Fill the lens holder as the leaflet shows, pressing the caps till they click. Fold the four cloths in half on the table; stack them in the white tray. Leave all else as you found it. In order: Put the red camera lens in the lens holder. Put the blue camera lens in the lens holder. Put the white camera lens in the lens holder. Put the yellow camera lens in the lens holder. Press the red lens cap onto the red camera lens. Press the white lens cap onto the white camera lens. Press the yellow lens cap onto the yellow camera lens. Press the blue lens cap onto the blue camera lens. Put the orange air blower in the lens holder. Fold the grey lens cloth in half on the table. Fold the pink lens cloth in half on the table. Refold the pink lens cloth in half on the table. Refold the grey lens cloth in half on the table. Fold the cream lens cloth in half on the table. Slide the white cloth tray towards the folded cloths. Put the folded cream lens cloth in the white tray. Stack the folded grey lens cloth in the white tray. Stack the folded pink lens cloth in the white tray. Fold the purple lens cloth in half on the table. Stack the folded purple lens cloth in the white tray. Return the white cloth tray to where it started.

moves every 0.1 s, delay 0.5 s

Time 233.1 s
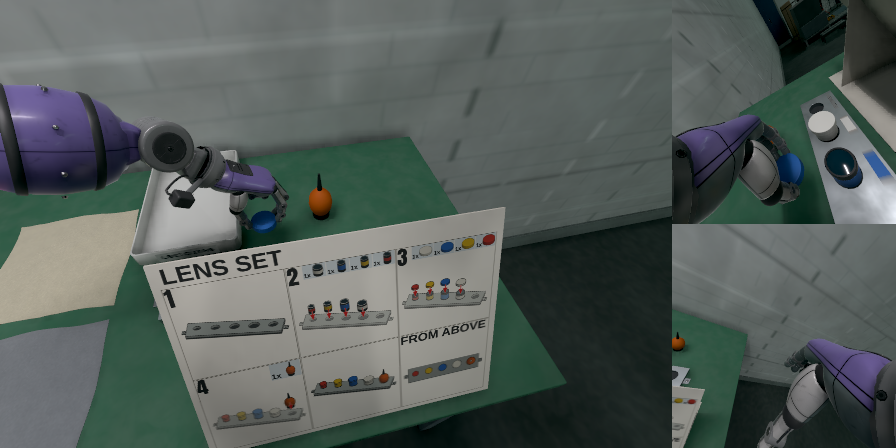C550 R579510301500600500521500598096t515488623i521606624m504606625r487607622e603477209 L463609344500600500408500462040t515481624i524426625m505427625r490457556e393530289 E512550

L502501482500512500500
L503503477500508500500
L504505480500504500500
L503506489t503462486m501519493r500499500
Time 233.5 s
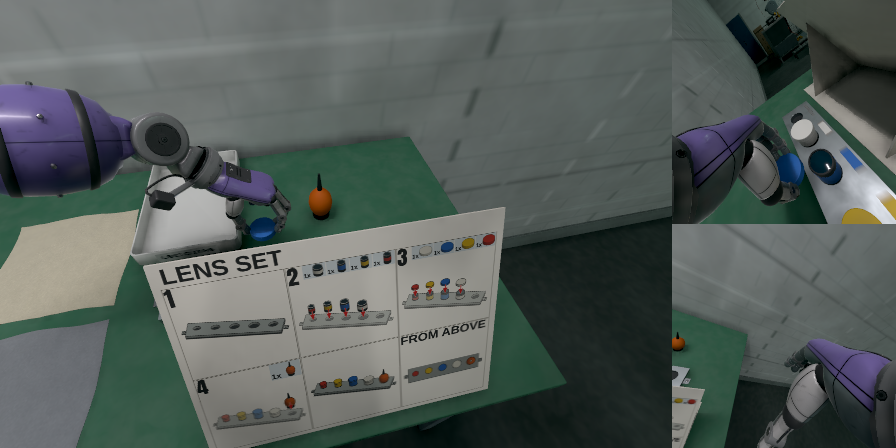C550 R579510301500600500521500598096t515488623i521606624m504606625r487607622e603477209 L464608337500600500402500482040t515481624i524426625m505427625r490457556e392531288 E512550

L502507495
L501507498
L500505499
L500502499
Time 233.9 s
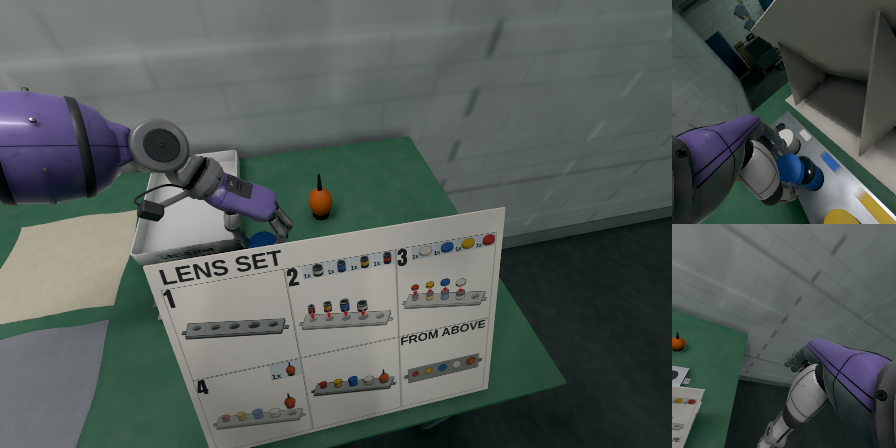C550 R579510301500600500521500598096t515488623i521606624m504606625r487607622e603477209 L466609329500600501400500495040t515481624i524426625m505427625r490457556e390531287 E512550

hold
hold
hold
hold
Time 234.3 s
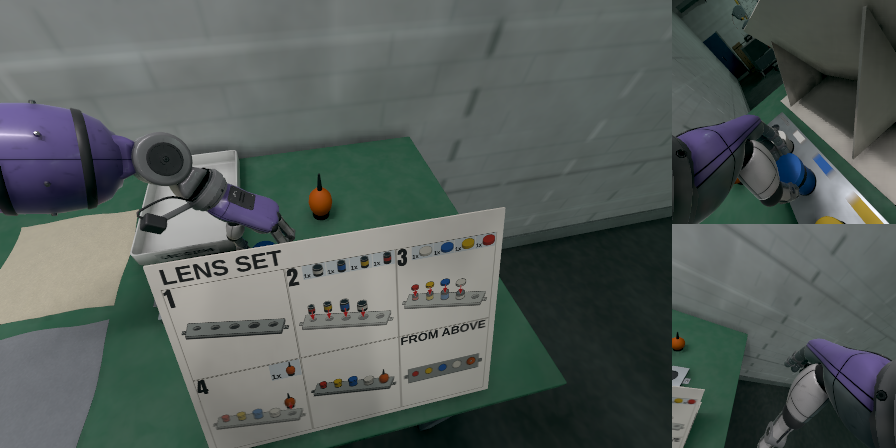C550 R579510301500600500521500598096t515488623i521606624m504606625r487607622e603477209 L466612328500600500400500495040t514481624i524426625m506427625r490456556e390532287 E512550

hold
hold
L501503501
L501504502
L501503502
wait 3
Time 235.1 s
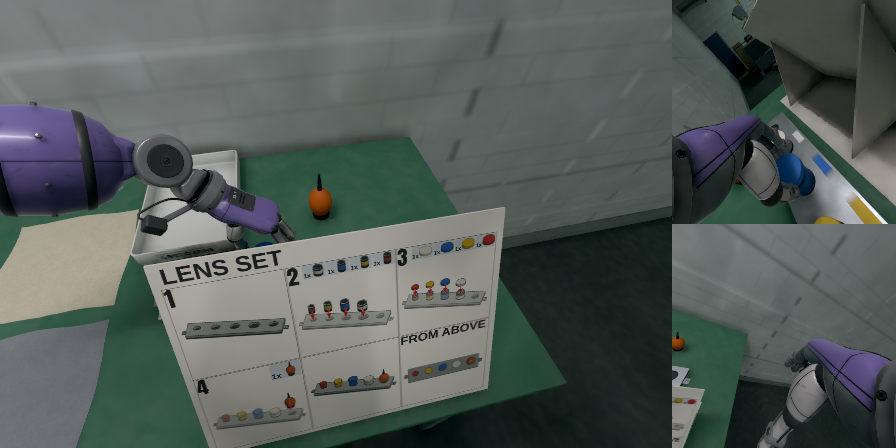C550 R579510301500600500521500598096t515488623i521606624m504606625r487607622e603477209 L466612328500600500400500495040t514481624i524426625m506427625r490456556e391533287 E512550

hold
L501501500
L501502500
L501503500
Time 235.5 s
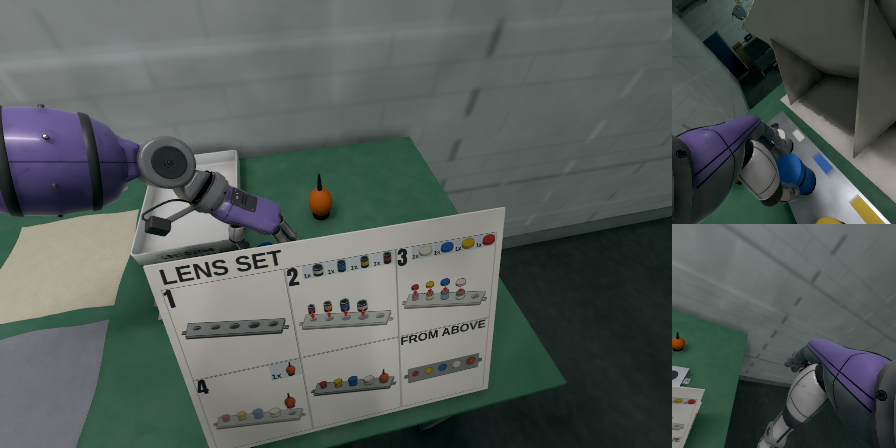C550 R579510301500600500521500598096t515488623i521606624m504606625r487607622e603477209 L466613328500600500400500495040t514481624i524426625m506427625r490456556e391533287 E512550

L500504500
L500504500
L500504500
L500504500
L499505500
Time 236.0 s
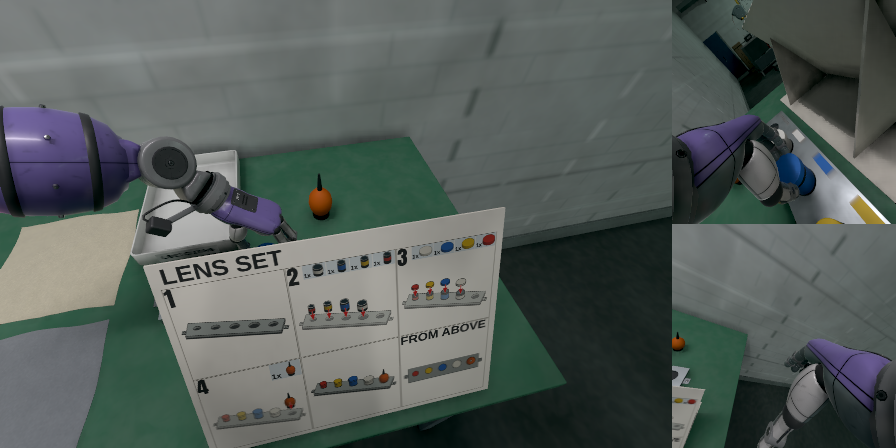C550 R579510301500600500521500598096t515488623i521606624m504606625r487607622e603477209 L467613328500600500400500495040t514481624i524426625m506427625r490456556e391533288 E512550

L500506500
L500507500
L499509499
L499509500t505460487
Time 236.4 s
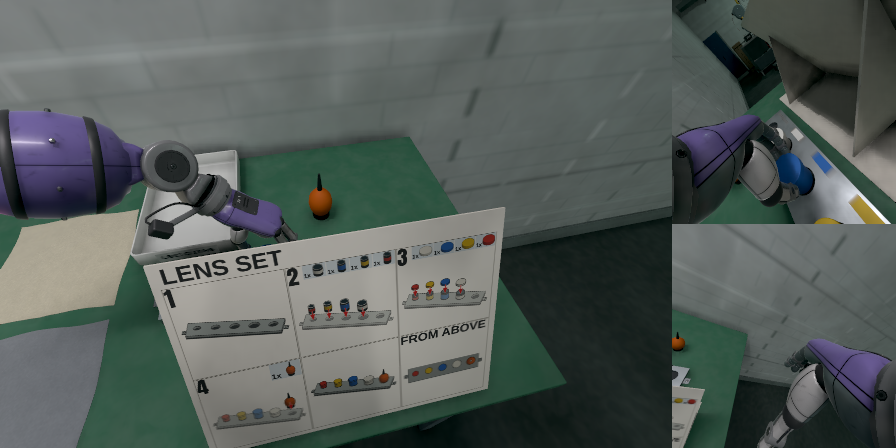C550 R579510301500600500521500598096t515488623i521606624m504606625r487607622e603477209 L467615328500600500400500495040t514481624i524426625m506427625r490456556e392534288 E512550

L499509500
hold
hold
L499506499
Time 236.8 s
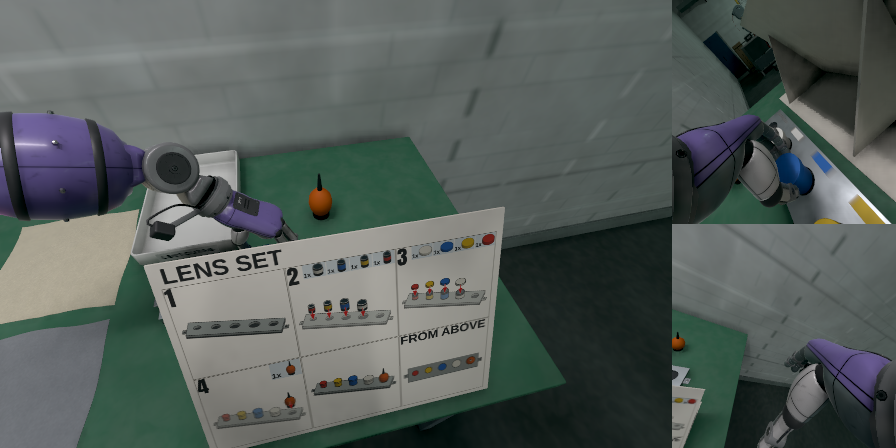C550 R579510301500600500521500598096t515488623i521606624m504606625r487607622e603477209 L467615328500600501400500495040t514482624i524427625m506427624r490456556e392534288 E512550

L499504499
L500502500
L500500500e502497502
L500498500
L500497500
L500495500
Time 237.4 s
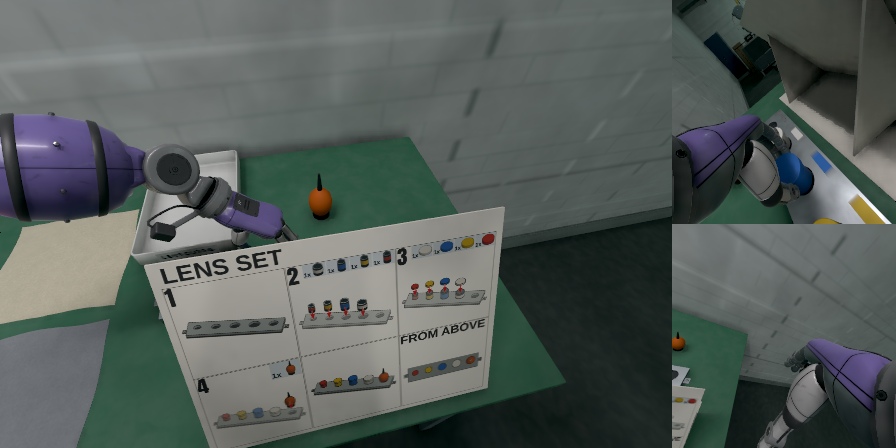C550 R579510301500600500521500598096t515488623i521606624m504606625r487607622e603477209 L467615328500600501400500495040t514482624i524427625m506428624r490456556e392534288 E512550

L500495500
L500497500
hold
hold
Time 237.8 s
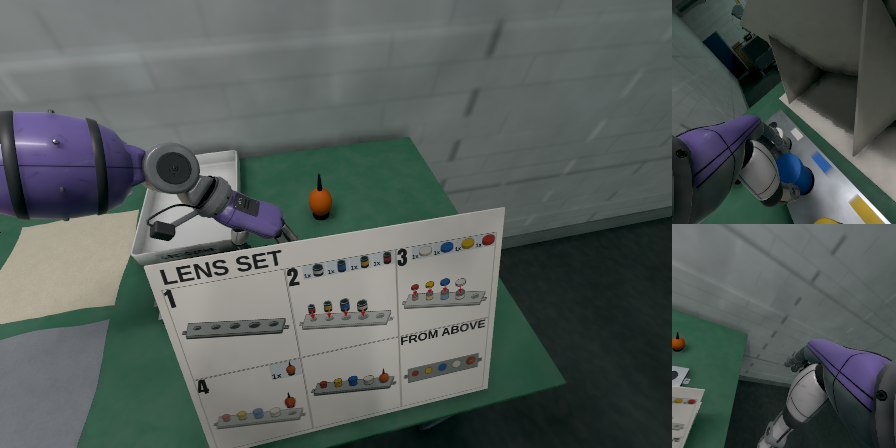C550 R579510301500600500521500598096t515488623i521606624m504606625r487607622e603477209 L467615328500600500400500495040t515482624i524427625m506427624r490456556e392534288 E512550

hold
hold
L500498500
L500497500
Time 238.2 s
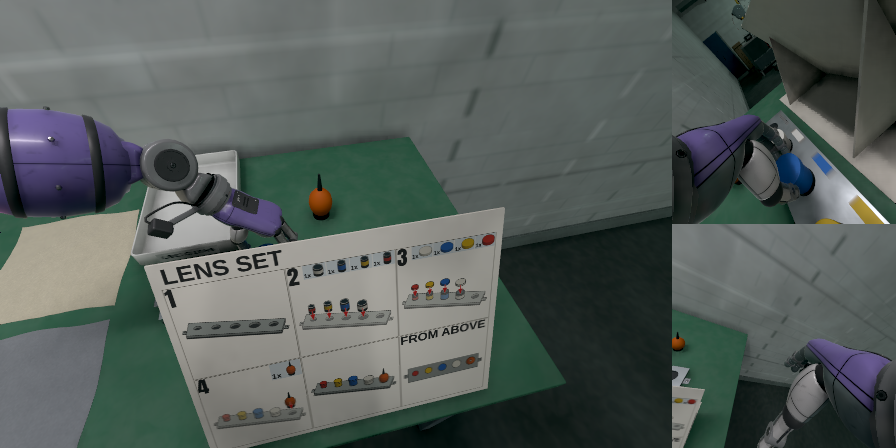C550 R579510301500600500521500598096t515488623i521606624m504606625r487607622e603477209 L467614328500600500400500495040t515482624i524427625m506427624r490456556e392533288 E512550

hold
L500499499
hold
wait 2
L500502500
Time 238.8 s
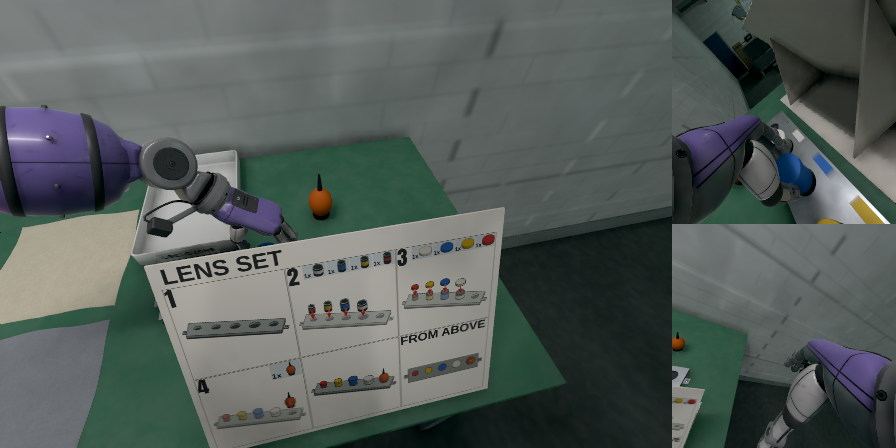C550 R579511301500600500521500598096t515488623i521606624m504606625r487607622e603477209 L467613328500600500400500495040t515482624i524427625m506427624r490456556e391533288 E512550

L500504501
L500505500
L500505500
L500505500
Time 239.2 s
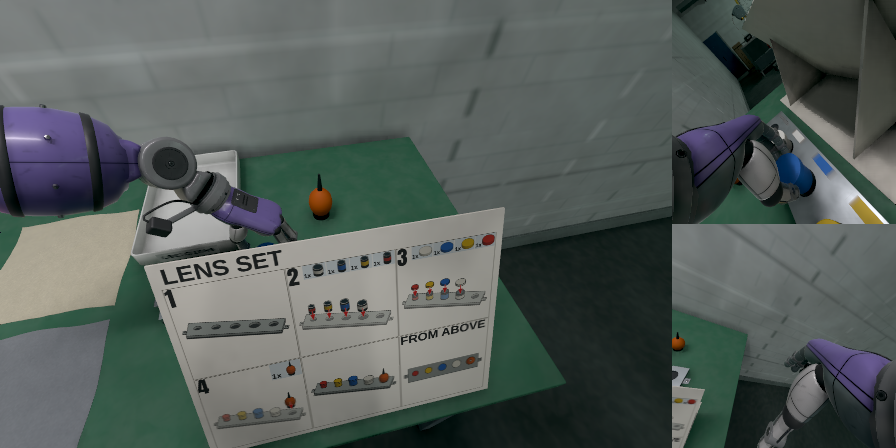C550 R579511301500600500521500598096t515488623i521606624m504606625r487607622e603477209 L467613328500600500400500495040t515482624i524427625m506427624r490456556e391533288 E512550

L500504500
L500504500
hold
L500503500
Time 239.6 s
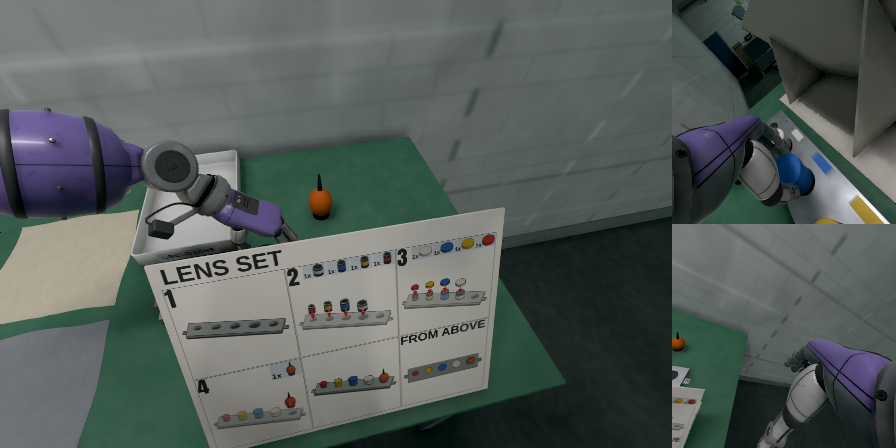C550 R579511301500600500521500598096t515488623i521606624m504606625r487607622e603477209 L467615328500600500400500495040t515482624i524427625m506427624r490456556e392534288 E512550

hold
Lt503469492i498515497m500514496
Lt501489498i499505499m500505499
Lt500501500i500499500m500499500
Lt500501500
Lt500501500i500498500m500498500
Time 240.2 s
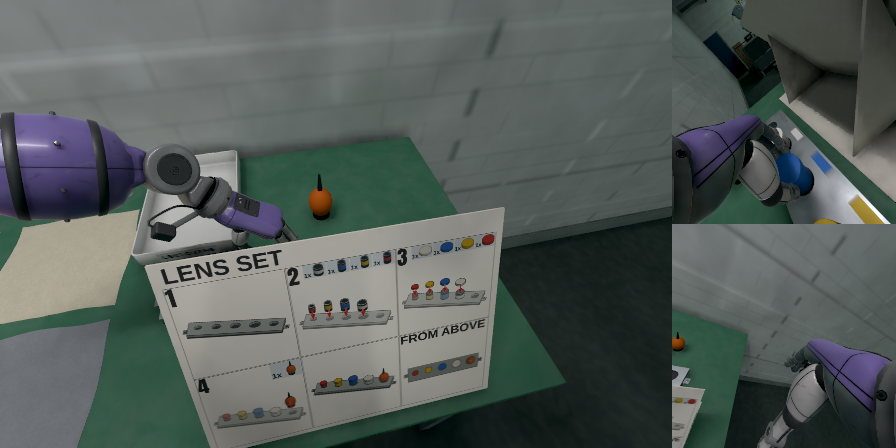C550 R579511301500600500521500598096t515488623i521606624m504606625r487607622e603477209 L467616328500600500400500495040t515483624i524427625m506427624r490456556e392534288 E512550

Lt500501500i500498500m500498500
Lt500505499i500494500m500494500r500501501
Lt500507500i500491501m500491501r500502505
Lt500504500i500494500m500493500r500501505
Li500498500m500497500r500501505
L500499500t501498500r500501505
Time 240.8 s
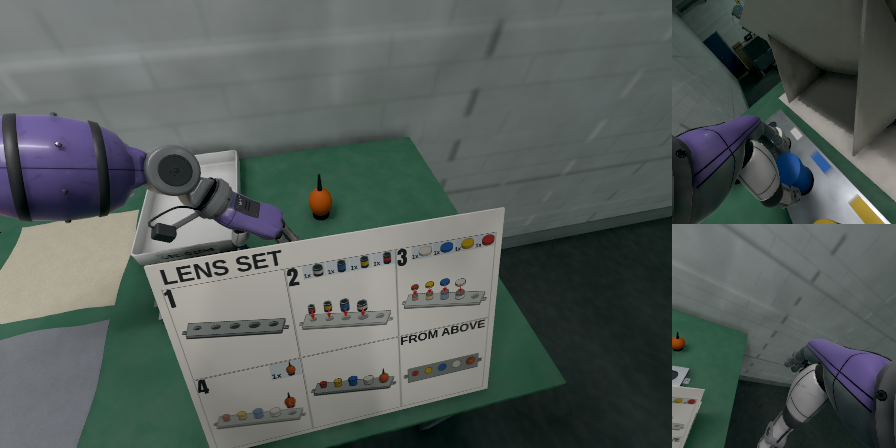C550 R579511301500600500521500598096t515488623i521606624m504606625r487607622e603477209 L467616328500600500400500495045t515485624i524424625m506425624r490456556e392534288 E512550

L500494500r500501504
L500489500t500499500r500501503
L499487501r500501502
L499487501
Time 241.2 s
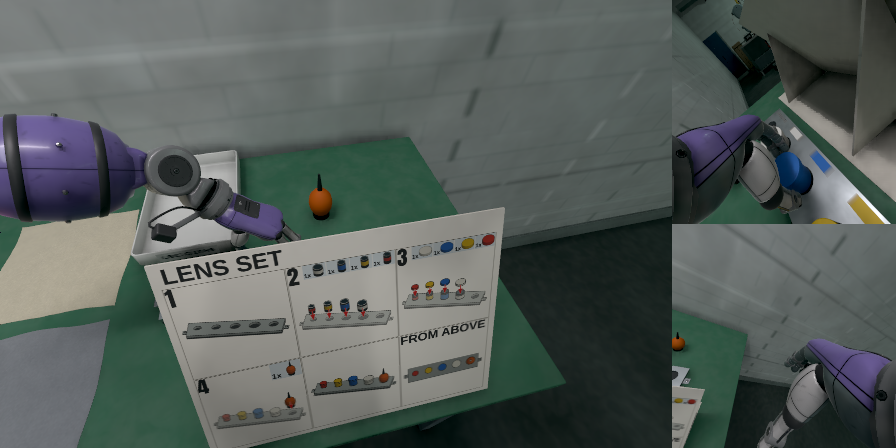C550 R579511301500600500521500598096t515488623i521606624m504606625r487607622e603477209 L467616328500600500400500495058t515490624i524417625m506417625r490458562e392534288 E512550

L499486501
L499486501
L500492500
hold
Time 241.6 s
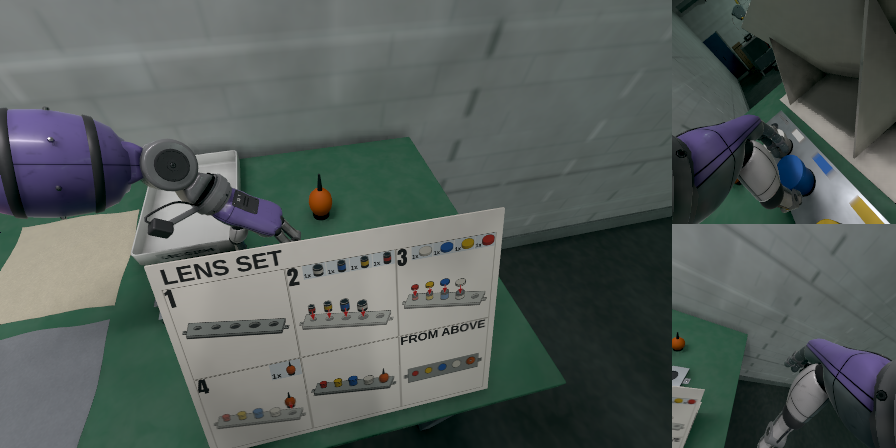C550 R579511301500600500521500598096t515488623i521606624m504606625r487607622e603477209 L467613328500600500400500495057t515489624i524418625m506417625r490460565e391533288 E512550

L500500500
hold
L501499502t500503500i500497500m500497500
L505492513500496500500t500508500i500491500m500492500e506495507
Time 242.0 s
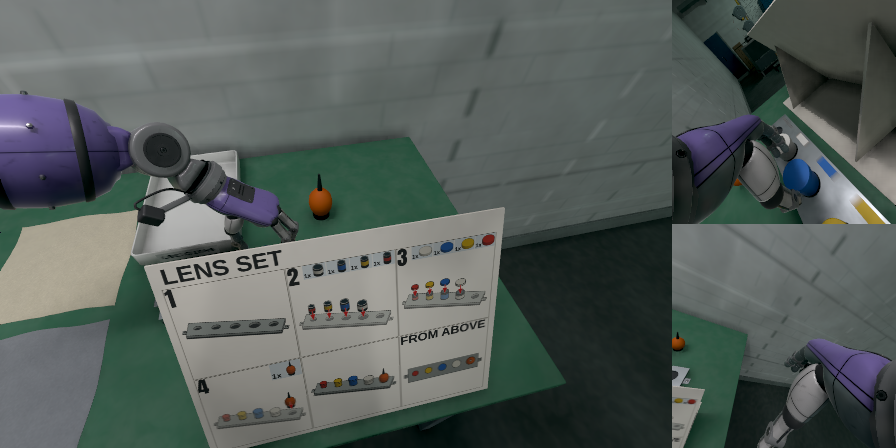C550 R579511301500600500521500598096t515488623i521606624m504606625r487607622e603477209 L466607329500600500400500495057t515489624i524418625m506417625r490460566e390531286 E512550

L510484524500492500500t500510500i500490500m500490500e511491513
L512481530500491500500e513490515
L512481531500491500500
L512479530500491500500
L513481530500491500500
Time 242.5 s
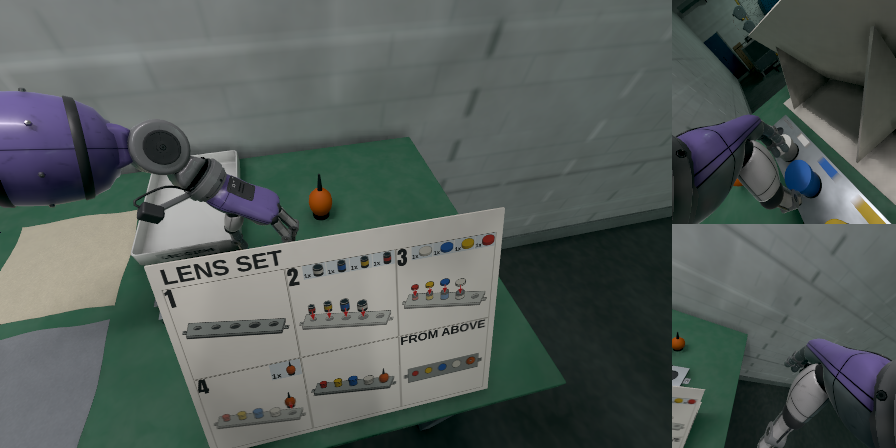C550 R579511301500600500521500598096t515488623i521606624m504606625r487607622e603477209 L467606331500600500400500493062t515492624i524414625m506414625r490460566e391531288 E512550

L517489532500491500500
L520498532500492500500
L522502532501492500500e528498520
L523502531501492500500e530498519
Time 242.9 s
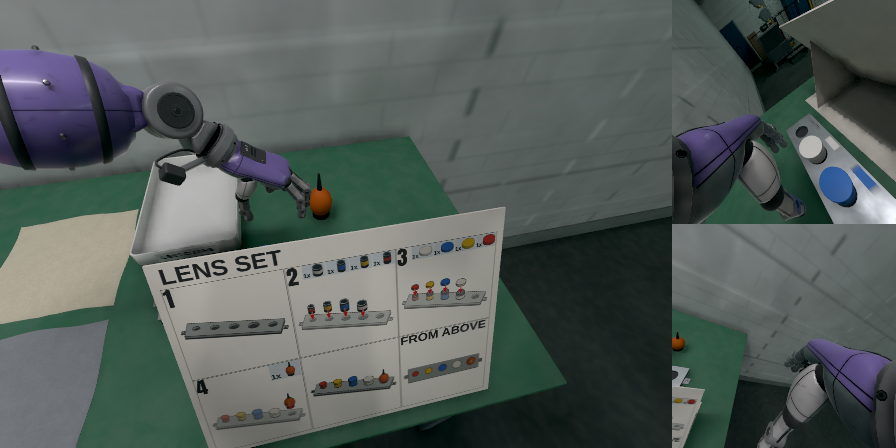C550 R579510301500600500521500598096t515488623i521606624m504606625r487607622e603477209 L472597343500600500402500479077t515499624i524408625m506407625r490460566e397526294 E512550

L523501531501492500500e531500518
L521504529501493500500
L513512519501496500500
L504519507
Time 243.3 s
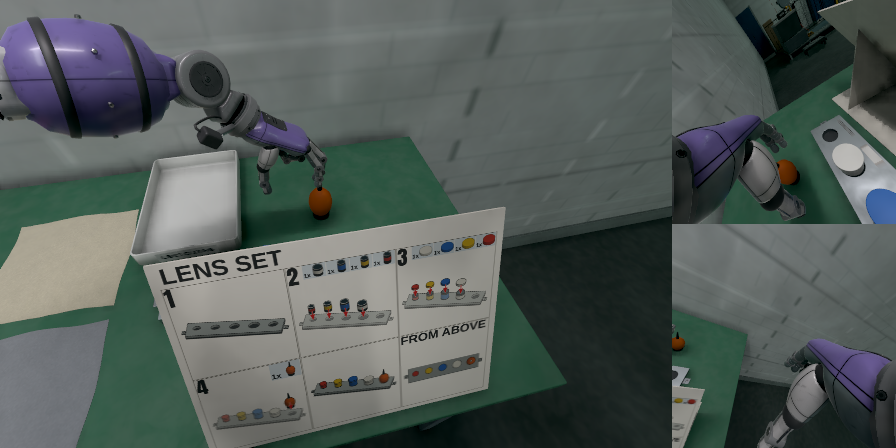C550 R579510301500600500521500598096t515488623i521606624m504606625r487607622e603477209 L481595357500600499406500467077t515499624i524407625m506407625r490460566e407526302 E512550

L500524501
L500523500
L501515500500500500500
hold
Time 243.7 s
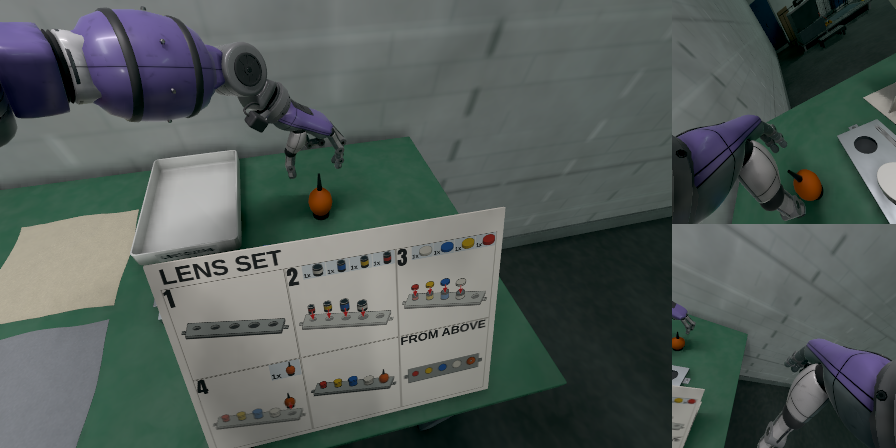C550 R579510301500600500521500598096t515488623i521606624m504606625r487607622e603477209 L489597369500600500409500458077t515499624i524407625m506407625r490460566e419527308 E512550

L500500500
hold
hold
hold
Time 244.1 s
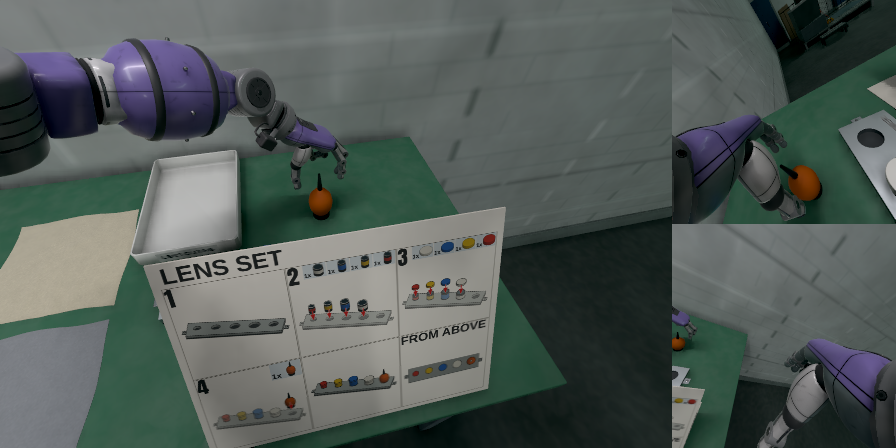C550 R579510301500600500521500598096t515488623i521606624m504606625r487607622e603477209 L489606369500600500409500458077t515499624i524407625m506407625r490460566e421533309 E512550

L500506500
L500512500
L500516501
L500515502e506506501
L500516501
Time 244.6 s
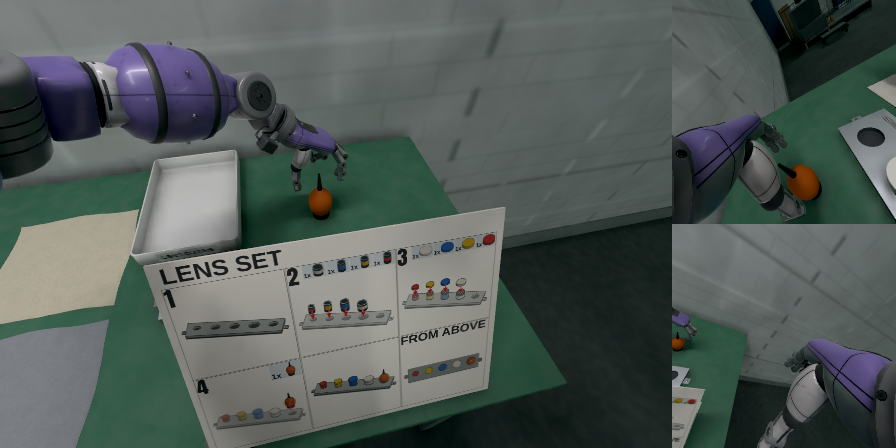C550 R579510301500600500521500598096t515488623i521606624m504606625r487607622e603477209 L490606369500600500409500458077t515499624i524407625m506407625r490460566e421533309 E512550

L500514501
L500514500
L500509502
L500508501
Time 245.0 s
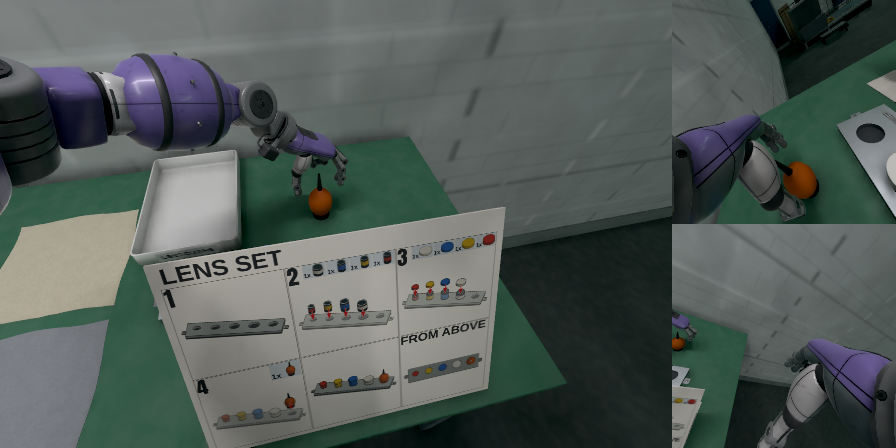C550 R579510301500600500521500598096t515488623i521606624m504606625r487607622e603477209 L489611369500600500409500458077t515499624i524407625m506407625r490460566e423536309 E512550

L500507500
L500504500
hold
hold
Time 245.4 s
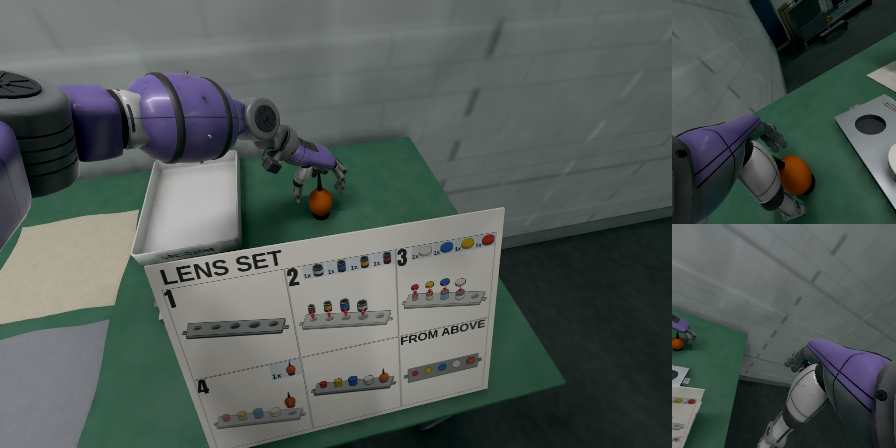C550 R579511301500600500521500598096t515488623i521606624m504606625r487607622e603477209 L490617370500600500409500458077t515499624i524407625m506407625r490460566e424540309 E512550

Lt500496500i500504500m500503500
Lt500493500i500506500m500506500
Li500506500
Lt500494500i500506500m500505500
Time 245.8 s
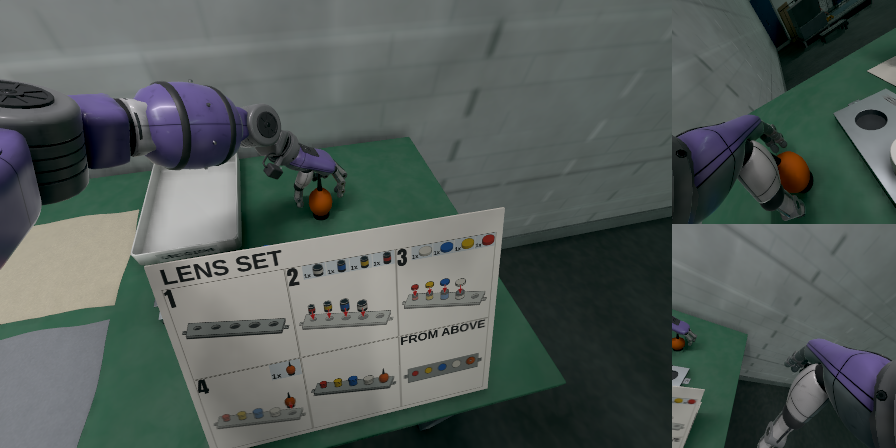C550 R579511301500600500521500598096t515488623i521606624m504606625r487607622e603477209 L490619370500600500409500458077t515499624i524407625m506407625r490460566e425541309 E512550

Lt500494500i500506500m500505500
Li500506500m500505500
Lt500495500i500505500m500505500
Lt500496500i500505500m500504500
Lt500496500i500505500m500504500
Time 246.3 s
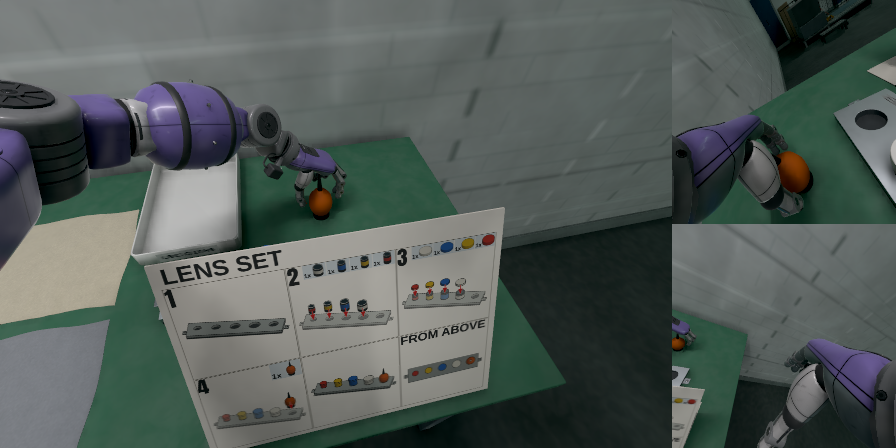C550 R579511301500600500521500598096t515488623i521606624m504606625r487607622e603477209 L490619370500600500409500458064t515493624i524414625m506413625r490460566e425541309 E512550

Lt500496500i500505500m500504500
Lt500496500i499500500m500504500
Lt500501500m500504500
Lm500504500
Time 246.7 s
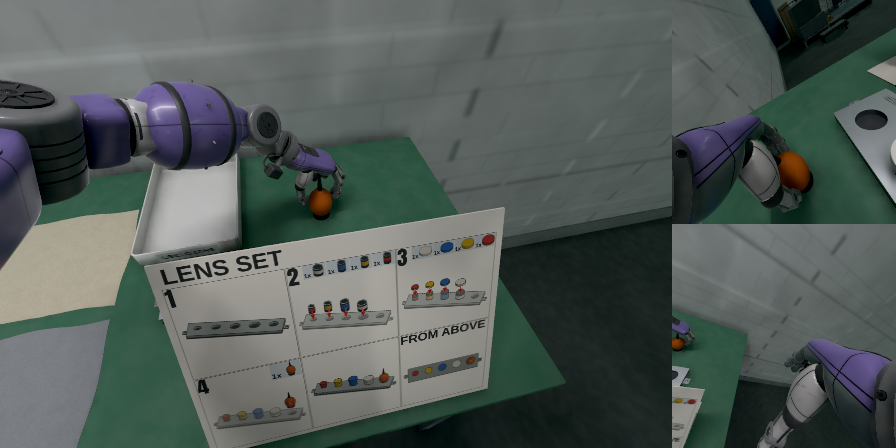C550 R579511301500600500521500598096t515488623i521606624m504606625r487607622e603477209 L489619370500600500409500458052t515487624i524421625m506419625r490460566e425541309 E512550

Lt500499500i500501500m500499500
Lt501492500i500503500m500501500r500500499
Lt501486498i500506499m500504499r500500497
Lt501485498i500508499m500506499
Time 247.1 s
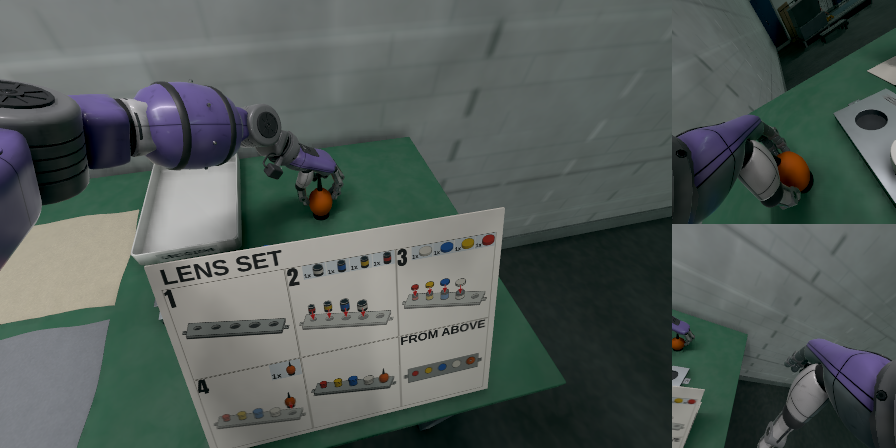C550 R579511301500600500521500598096t515488623i521606624m504606625r487607622e603477209 L489619370500600500409500458048t515485624i524422625m506423625r490460566e425541309 E512550

Lm500506499r500500497
Lt501486498i499509499m500507498r500500497
hold
L500497500r500500497
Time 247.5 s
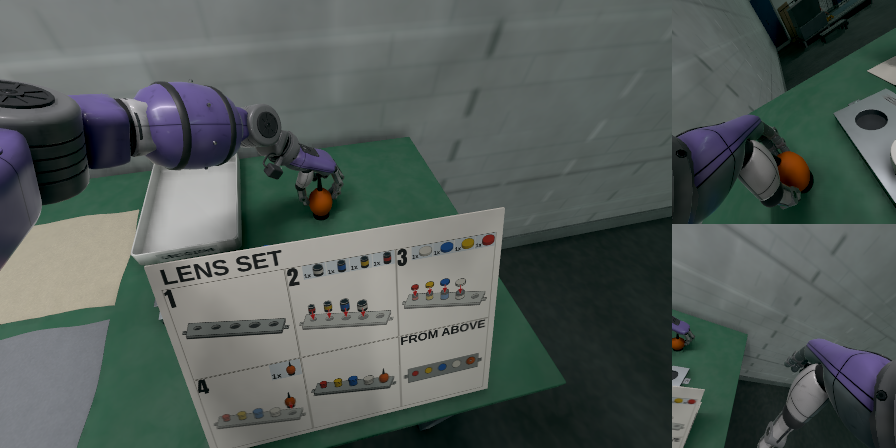C550 R579511301500600500521500598096t515488623i521606624m504606625r487607622e603477209 L489619370500600500409500458046t515484624i524422625m506424625r490460565e425541309 E512550

L500494500
L500492500m500506499r500499497
L501492500
L501489499500501500500
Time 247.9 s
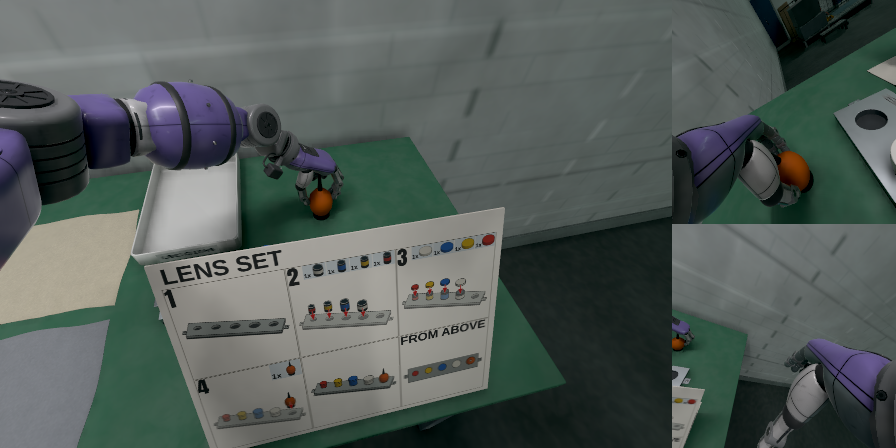C550 R579511301500600500521500598096t515488623i521606624m504606625r487607622e603477209 L489619370500600500409500458045t515483624i524423625m506424625r490460561e425541309 E512550

L502487498500502500500r500499498
L503486498500502500500
L504486496500503500500
L511490489500508500500r500498499
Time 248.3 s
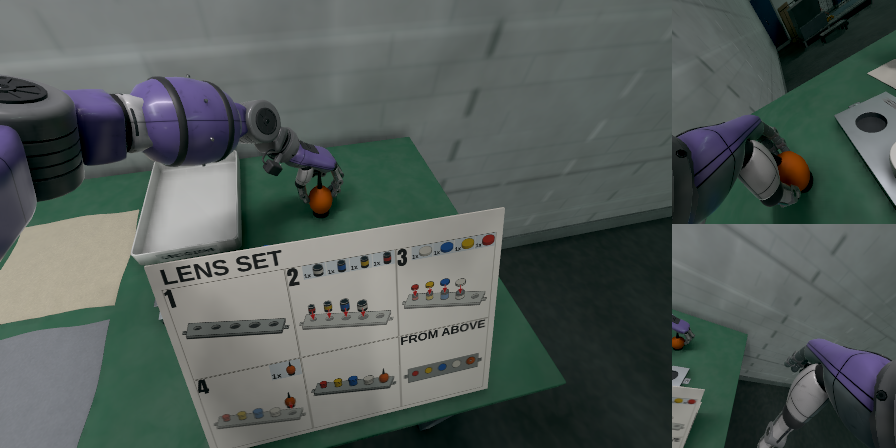C550 R579511301500600500521500598096t515488623i521606624m504606625r487607622e603477209 L490617370500600500409500458045t515483624i524423625m506424625r490459558e424539309 E512550

L517494481500513500500e503496502
L521496477500515500500
L522495476500515500500
L522495475499515500500
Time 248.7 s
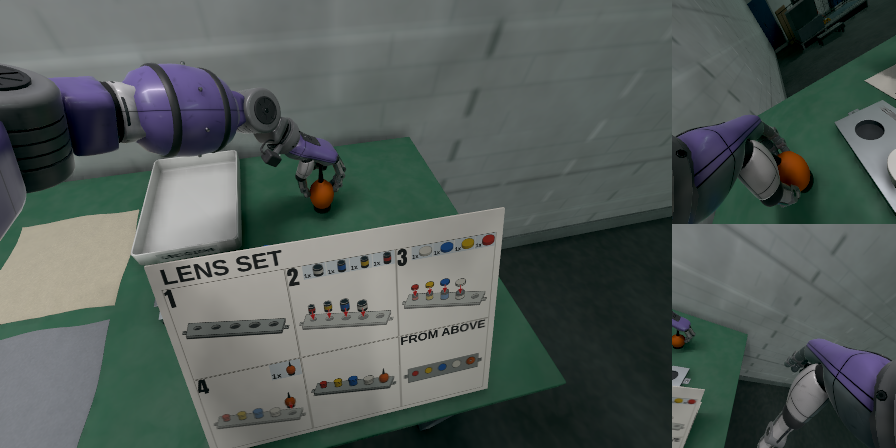C550 R579511301500600500521500598096t515488623i521606624m504606625r487607622e603477209 L491611369500600500408500461045t515483624i524423625m506424625r490458556e423536309 E512550

L520496475499515500500
L516498472500515500500
L511500470500514500500e500498500
L509500469500514500500e499498500
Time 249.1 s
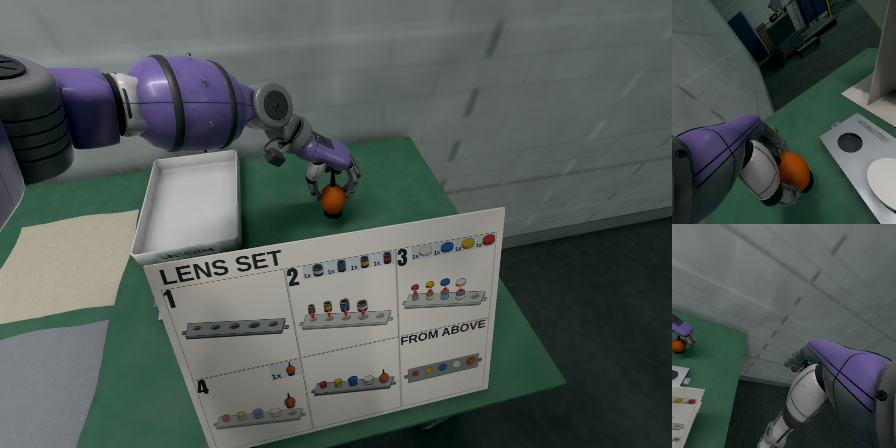C550 R579510301500600500521500598096t515488623i521606624m504606625r487607622e603477209 L499608359500600501402500481045t515483624i524423625m506425625r490457555e424535310 E512550

L507499472500513500500e499499500
L504503480499508500500
L502504490
L501506493
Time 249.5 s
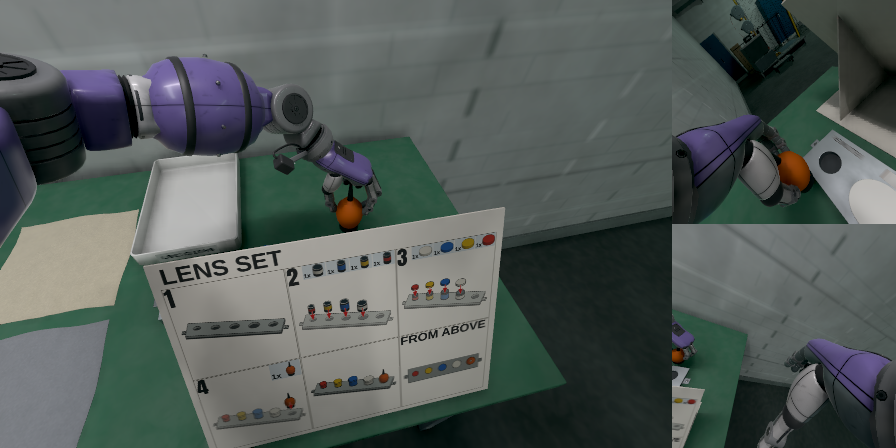C550 R579510301500600500521500598096t515488623i521606624m504606625r487607622e603477209 L506608347500600500400500503045t515483624i524423625m506425625r490456555e426535310 E512550

L500505494
L500503496
L500501499
hold
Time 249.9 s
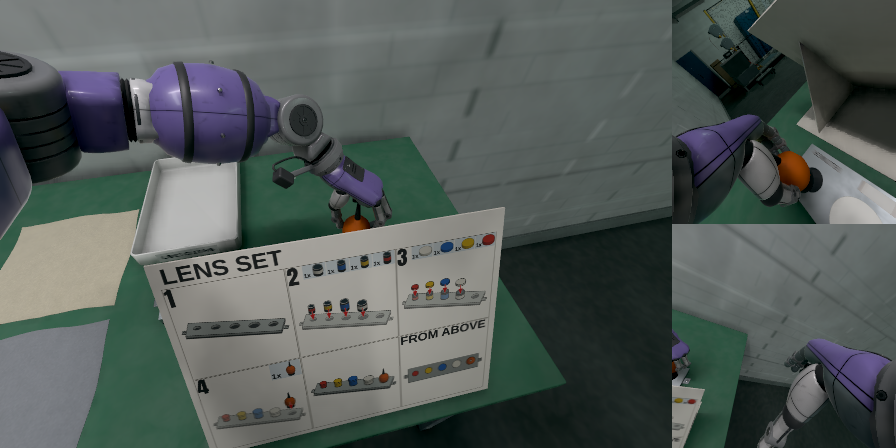C550 R579510301500600500521500598096t515488623i521606624m504606625r487607622e603477209 L508608339500600500401500516045t515483624i524423625m506425625r490456555e425536310 E512550

hold
hold
hold
hold
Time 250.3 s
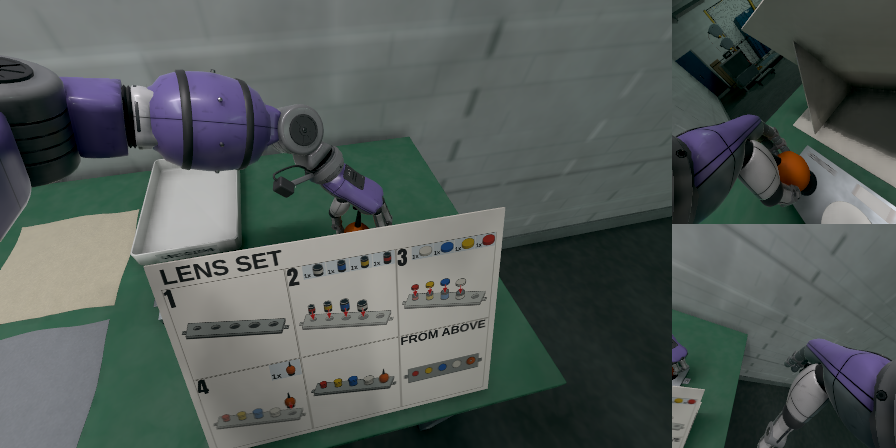C550 R579510301500600500521500598096t515488623i521606624m504606625r487607622e603477209 L508610337500600500401500516045t515483624i524423625m506425625r490456555e425536310 E512550

L500503500
L500505500
L500507501
L501506501
L501506500
L500505500
L500505500
L500505500
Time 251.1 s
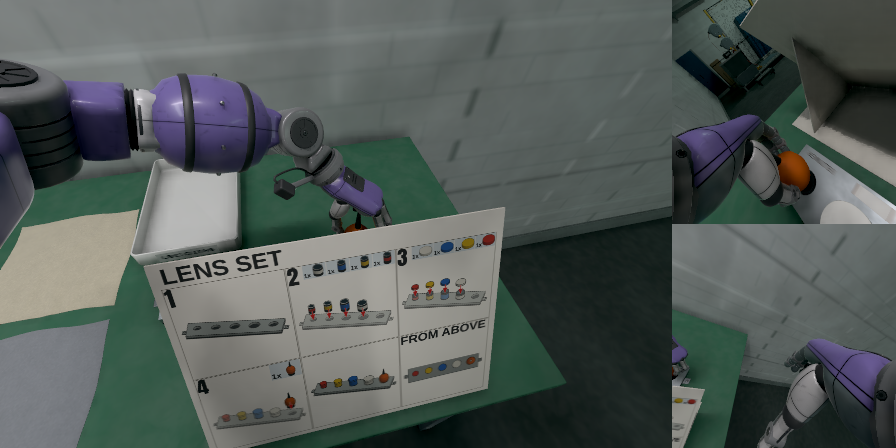C550 R579510301500600500521500598096t515488623i521606624m504606625r487607622e603477209 L508612337500600500401500516045t515483624i524423625m506425625r490456555e425537310 E512550

L500505500
L500504500
L500504500
L500505500
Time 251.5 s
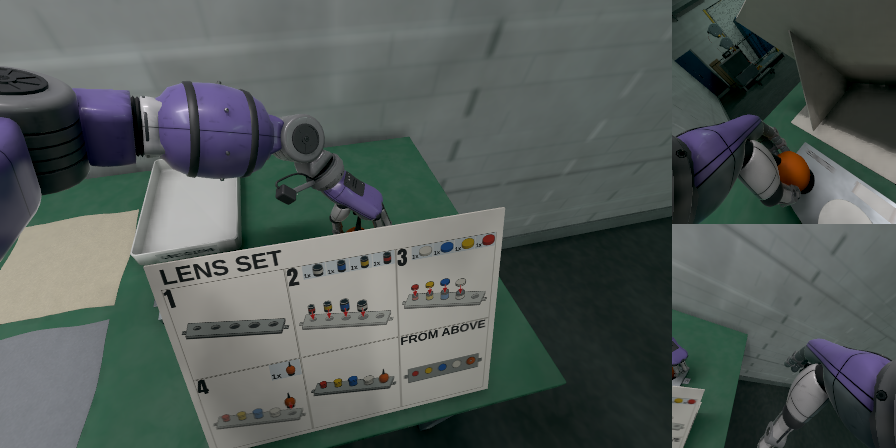C550 R579510301500600500521500598096t515488623i521606624m504606625r487607622e603477209 L509614337500600500401500516045t515483624i524423625m506425625r490456555e426539310 E512550

L500505500
L500504500
L500503500
hold
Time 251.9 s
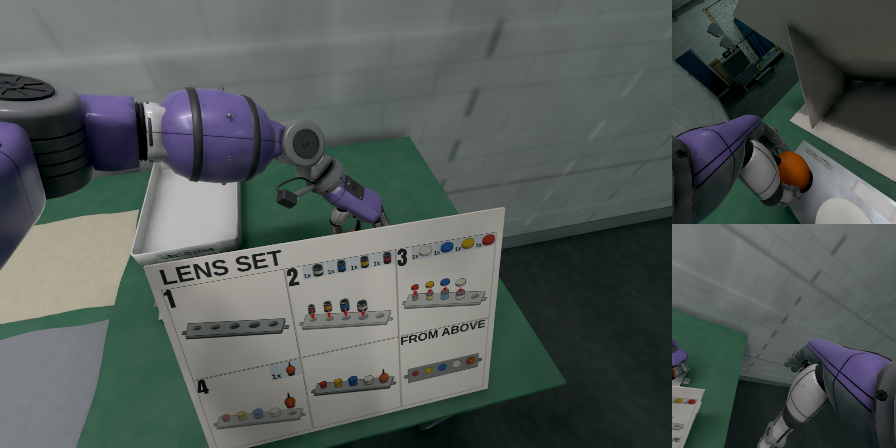C550 R579510301500600500521500598096t515488623i521606624m504606625r487607622e603477209 L509616337500600500401500515045t515483624i524423625m506425625r490456555e426540310 E512550

hold
hold
hold
L500501500t500493499i499504499m500503499
L500499500t500499500i500500501m500501500
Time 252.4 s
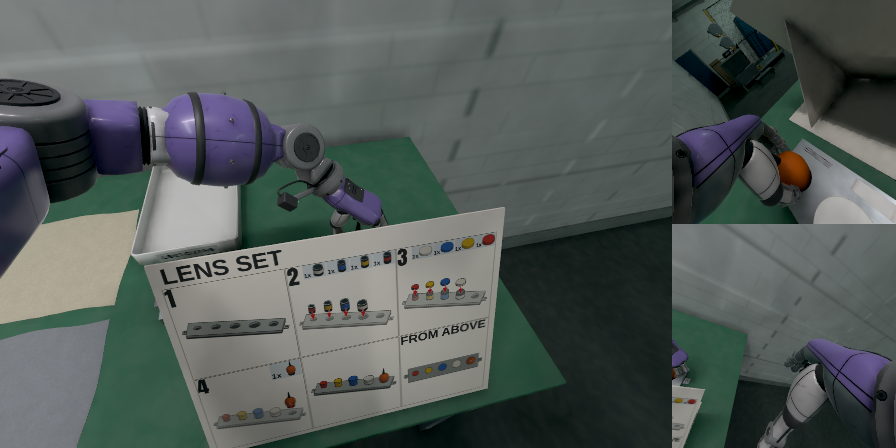C550 R579510301500600500521500598096t515488623i521606624m504606625r487607622e603477209 L509617337500600500401500516045t515484624i524423625m506425625r490456555e427541310 E512550

Lt500501500i500499500m500499500
L500498500t500501500i500498500m500498500
L499487500t500502500i500498500m500497500e497489501
L498475500t500503500i500497500m500497500e495482501
L499469500t500508500i500492500m500491500r500502504e494481500
L501468500r500503506e496482500
L502468500r500502507
L501469501r500501506
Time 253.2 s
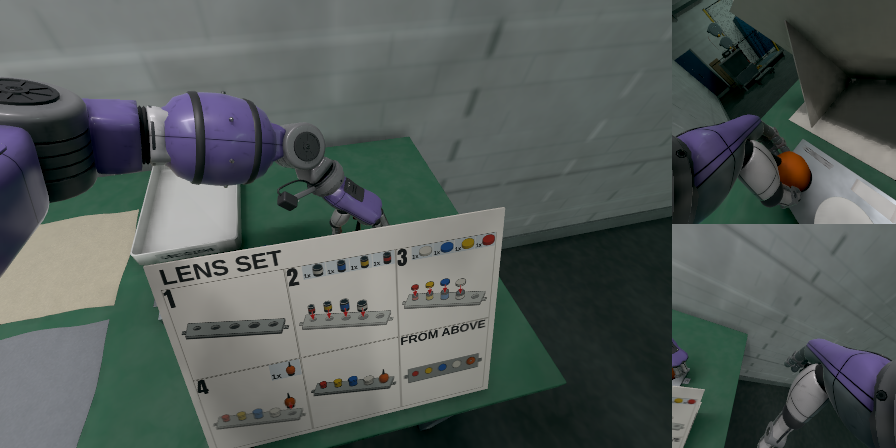C550 R579510301500600500521500598096t515488623i521606624m504606625r487607622e603477209 L509616337500600500401500516048t515486624i524421625m506423625r490456555e426539310 E512550

L498476505m500499500r500500505
L497483509
L497486512
L498488511
